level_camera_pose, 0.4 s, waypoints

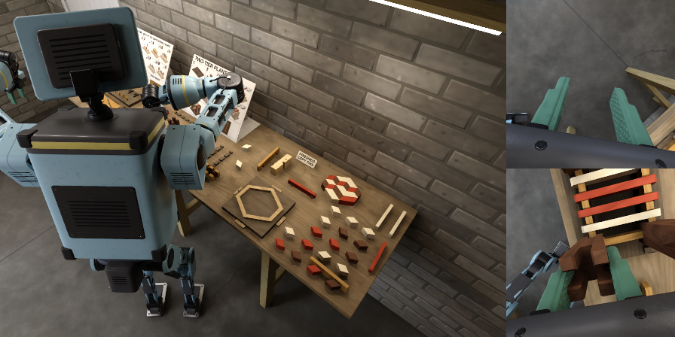R -432 916 1060, -20 97 16, 66 1 75, 36. L -1096 872 1240, -26 97 4, 17 0 99, 46. Base. Camera 1076, 0 74 67, 100 0 0
R392729515480597516566501575036 L226718560474597504517500599046 B500500500

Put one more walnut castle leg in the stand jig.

R392731515480597517566501575026 L226718560475597505517500599046
